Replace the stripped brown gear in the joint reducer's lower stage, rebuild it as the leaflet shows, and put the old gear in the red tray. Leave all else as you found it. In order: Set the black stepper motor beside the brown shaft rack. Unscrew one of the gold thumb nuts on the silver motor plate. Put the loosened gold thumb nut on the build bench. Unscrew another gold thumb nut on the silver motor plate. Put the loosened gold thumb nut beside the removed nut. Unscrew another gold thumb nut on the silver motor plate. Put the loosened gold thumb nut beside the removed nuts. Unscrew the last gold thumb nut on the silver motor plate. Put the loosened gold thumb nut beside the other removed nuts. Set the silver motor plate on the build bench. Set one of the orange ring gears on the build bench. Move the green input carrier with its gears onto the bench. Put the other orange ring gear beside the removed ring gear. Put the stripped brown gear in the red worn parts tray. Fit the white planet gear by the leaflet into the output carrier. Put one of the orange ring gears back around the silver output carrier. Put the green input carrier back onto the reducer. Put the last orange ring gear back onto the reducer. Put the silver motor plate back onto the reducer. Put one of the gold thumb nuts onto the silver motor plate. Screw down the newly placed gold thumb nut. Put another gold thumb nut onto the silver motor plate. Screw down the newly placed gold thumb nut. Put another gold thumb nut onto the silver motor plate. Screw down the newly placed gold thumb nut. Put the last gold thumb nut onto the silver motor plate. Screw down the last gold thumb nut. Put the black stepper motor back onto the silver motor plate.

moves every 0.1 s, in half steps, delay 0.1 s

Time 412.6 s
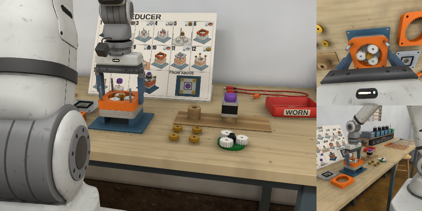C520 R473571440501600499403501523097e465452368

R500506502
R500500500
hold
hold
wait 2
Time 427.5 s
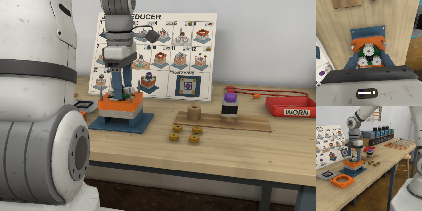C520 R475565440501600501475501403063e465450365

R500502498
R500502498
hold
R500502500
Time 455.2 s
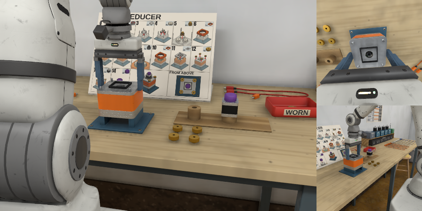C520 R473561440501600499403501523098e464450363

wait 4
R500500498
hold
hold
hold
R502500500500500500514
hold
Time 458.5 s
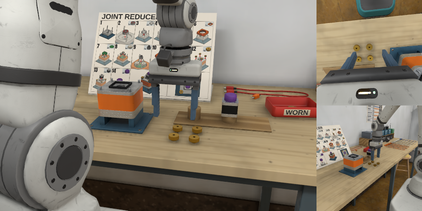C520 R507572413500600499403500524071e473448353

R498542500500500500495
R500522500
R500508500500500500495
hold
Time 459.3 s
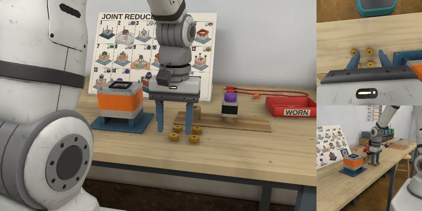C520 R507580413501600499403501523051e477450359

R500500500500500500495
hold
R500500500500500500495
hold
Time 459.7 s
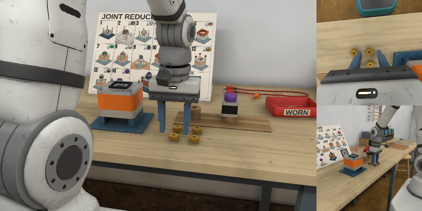C520 R507580413501600499403501523041e477450359

hold
R500504500
R500512498
R500516498
R500518500500500500503
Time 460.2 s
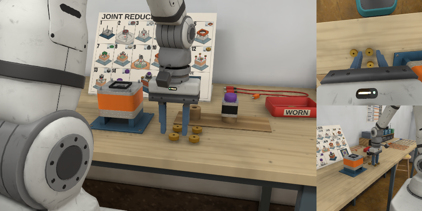C520 R507581412501600499403501523040e477450360

R500512500
hold
R500500500500500500495
hold
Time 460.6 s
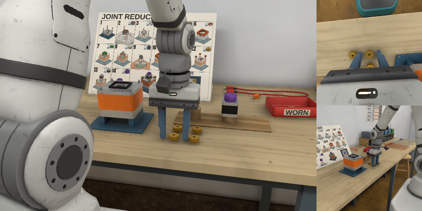C520 R507584412501600499403501523043e478451362

hold
hold
hold
R500500500500500500495
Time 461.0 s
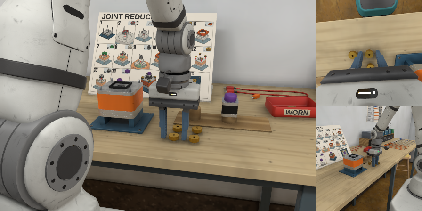C520 R507584412501600499403501523038e478451362

hold
R500500500500500500495
hold
R500498500500500500495
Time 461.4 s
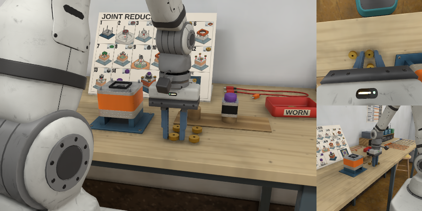C520 R507584412501600499403501523028e478451362

hold
R500500500500500500495
hold
R500500500500500500495
hold
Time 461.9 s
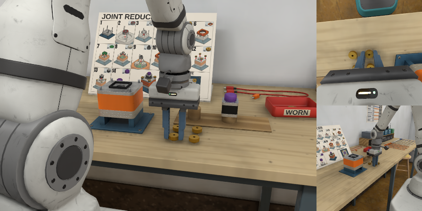C520 R507584412501600499403501523023e478451362

hold
R500484498
R500468498500498500500
R500446498500494500500
R498432500500490500500
R494430503500478500500
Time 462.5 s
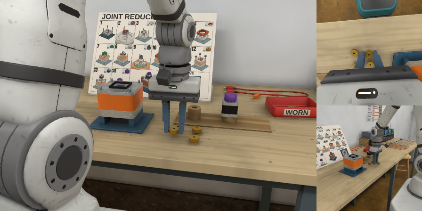C520 R507578412501600499402501522023e476449358

R487440505500466500500
R487454509500460500500
R487464511500460500500
R487472509500460500500
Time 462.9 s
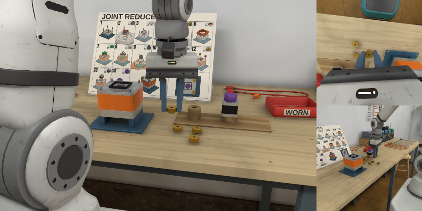C520 R505565413501600500400501501023e471447350

R487476509500458500500
R487478509500458500500
R487480507500460500500
R487480507500460500500
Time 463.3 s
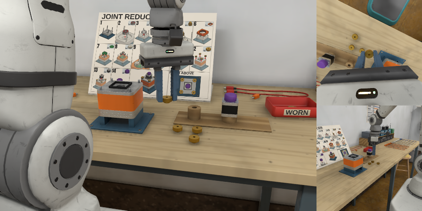C520 R502560415501600500404501472023e469446347

R487480509500460500500
R487482511500458500500
R487482509500458500500
R487480509500460500500
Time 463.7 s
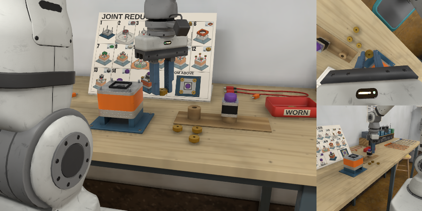C520 R500556416502600500416501446023e467446345

R485480508500460500500
R485482510500460502500
R487484509500458502500
R487486509500458500500
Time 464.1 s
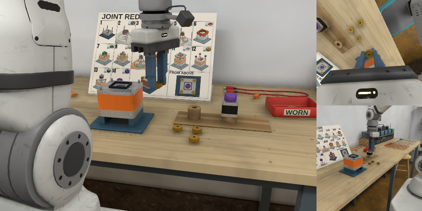C520 R497552418501600501435501424023e466445344

R485490510500460500500
R485492510500460500500
R487494511500460500500
R485492508500458500500
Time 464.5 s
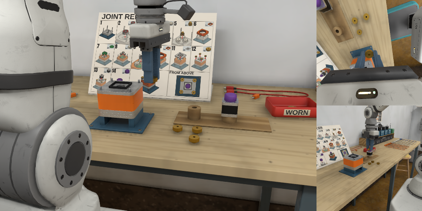C520 R494550420501600501460501408023e465445344

R485492508500458500500
R485494508502460500500
R485498508502460500500
R485500508500460500500
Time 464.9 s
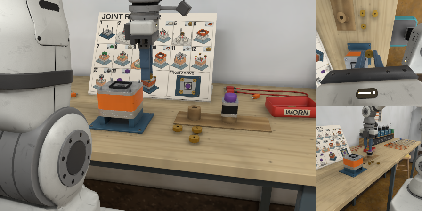C520 R491549422501600501488501401023e465445344

R485500508500458500500
R485500508500458500500
R485500508500460500500
R487502511500460500500
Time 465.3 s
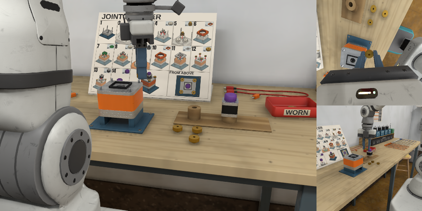C520 R488549423500600501518501402023e464445345

R487502511500460500500
R485502510500458500500
R485502508500458500500
R487504509500460502500
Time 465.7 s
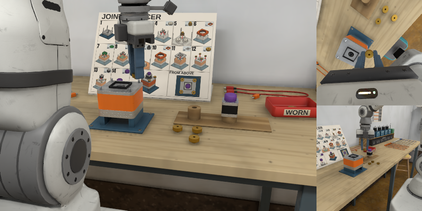C520 R485549425500600501545501411023e464445346

R487504509500460502500
R487506509500460500500
R487510507500460500500
R490514503500464500500
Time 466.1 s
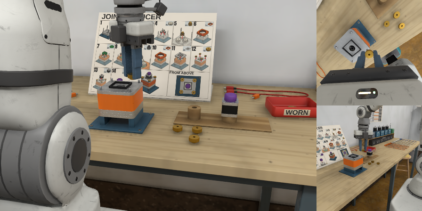C520 R482550427499600501569501428023e464446348

R494518501500468500500
R496518502502476500500
R500516502500484500500
R500510500500492500500
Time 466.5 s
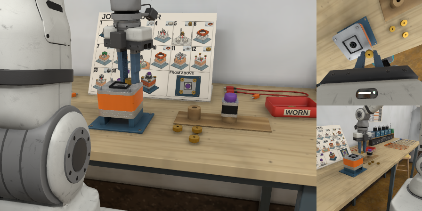C520 R481554428499600501584501445023e464446350

hold
hold
hold
hold
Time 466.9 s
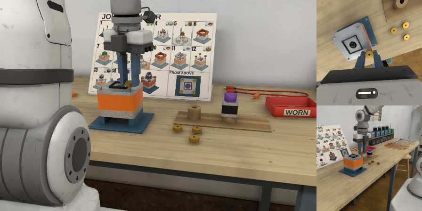C520 R481555428499600501586501448023e464446350

R500500500
hold
R500502500
R500504500
hold
R500502500
R500502500
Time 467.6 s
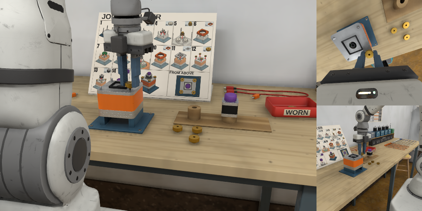C520 R481556428499600501586501448023e465446351

hold
R500502500
R500502500
R500504500
hold
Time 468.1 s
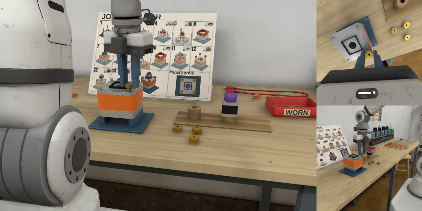C520 R481556428499600501586501448023e465446351

R500500500
hold
hold
hold
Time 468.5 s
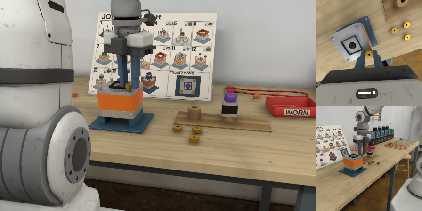C520 R481556428499600501586501448023e465446351

hold
hold
R500498502500532500500
R500500502500566500500
R500500500500592500500
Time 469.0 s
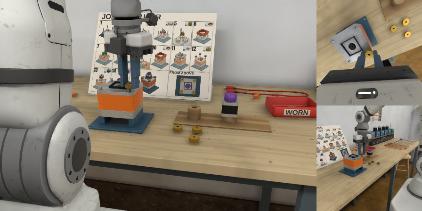C520 R481556428499600501577501437023e465446351

R500502500500602500500
R500502500500608500500
R500502500500610500500
R500500500500610500500
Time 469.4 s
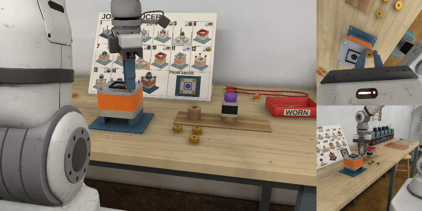C520 R480557428500600501516501401023e465446351

R500500498500610500500
R500500498500610500500
R500500498500608500500
R500500500498608500500
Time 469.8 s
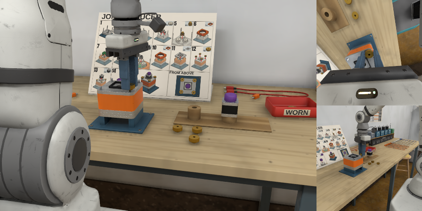C520 R480557428501600501442501418023e465446351

R500500500498610500500
R500500500500610500500
R500498500500610500500
R500498500500610500500
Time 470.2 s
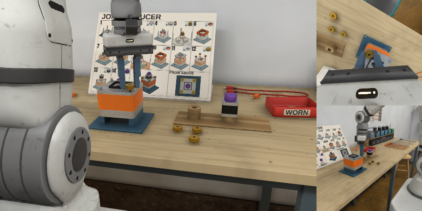C520 R480557428501600500402501482023e465447352

R500500500500610500500
R500502500500610500500
R500500500500610500500
R500500500500610500500
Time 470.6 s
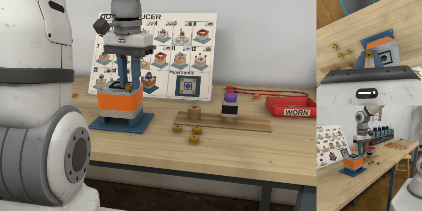C520 R480557429501600499417501556023e465447352

R500498498500610500500
R500500498500610500500
R498500498502610500500
R498500500502610500500
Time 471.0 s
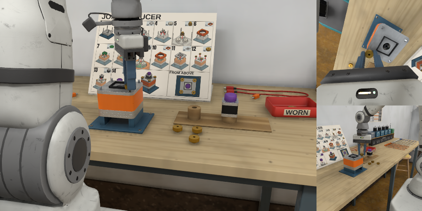C520 R481557429500600498480502598023e465447352

R498498500500610500500
R498498500500610502504
R498498500500610502500
R498498502500610500500
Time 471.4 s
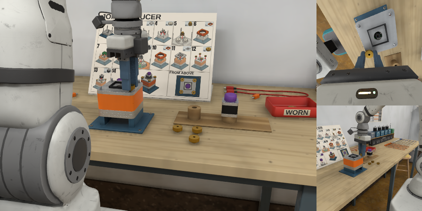C520 R481557428499600499555501584023e465447352

R498498502500608500500
R500498502500598500500
R500498502502584500500
R500498502502552500500
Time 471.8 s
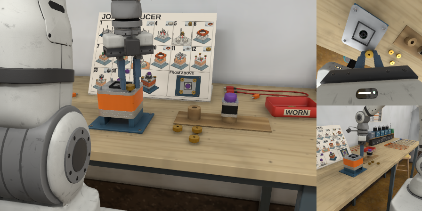C520 R481557428499600500596501527023e465447352

hold
hold
R500498502500500500500
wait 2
R500498502500500500514
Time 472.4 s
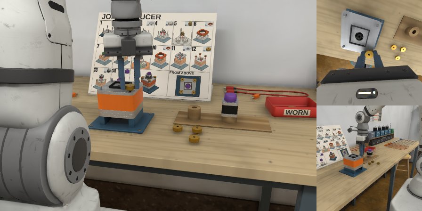C520 R481557428499600500599501511023e465447352

R500498502500500500509
hold
hold
hold
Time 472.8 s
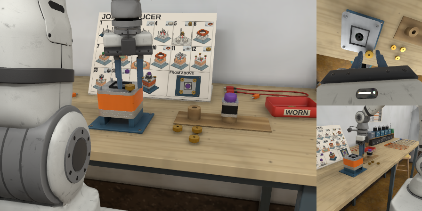C520 R481557428499600500599501511036e465447352

hold
R500500500500494500500
R500500500500468500500
R500500500500436500500
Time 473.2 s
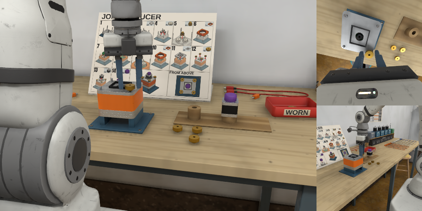C520 R481557428499600500599501514032e465447352

R500500498500410500500
R500500498500398500500
R500500500500392500500
R500500502500390500500
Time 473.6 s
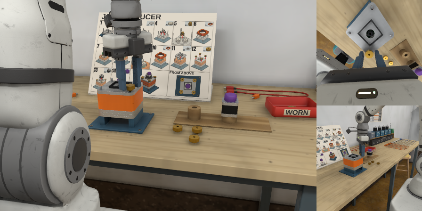C520 R481557428499600499571501570032e465447352

R500500500500390500500
R500498498500390502500
R500498498500390502500
R500500500500390500500
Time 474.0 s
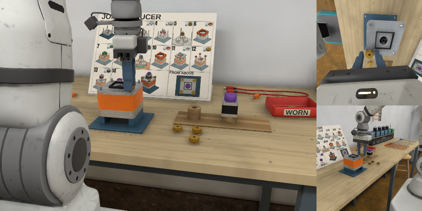C520 R481557428499600499501501600032e465447352

R500502500500390500500
R498500500500390500500
R500500500500390500500
R500500500500390500500
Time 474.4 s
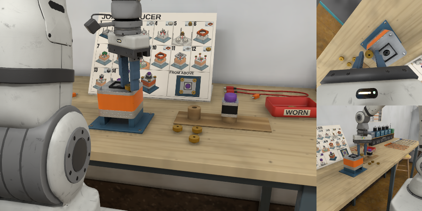C520 R480557429500600499431501572032e465447352

R500500500500390500500
R500500500500390500500
R500500500500390500500
R500500500500390500500
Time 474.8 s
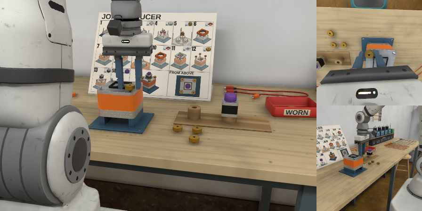C520 R480557428501600500400501502032e465447352

R500500500500390500500
R500500500500390500500
R500500500500390500500
R500500502500390500500
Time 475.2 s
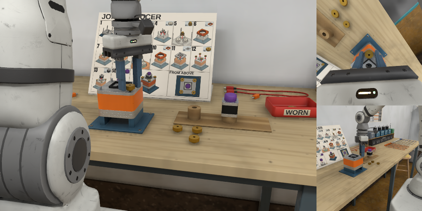C520 R480557428501600500427501432032e465447352

R500500500500390500500
R500500500500390500500
R500500498500390500500
R500500498500390500500
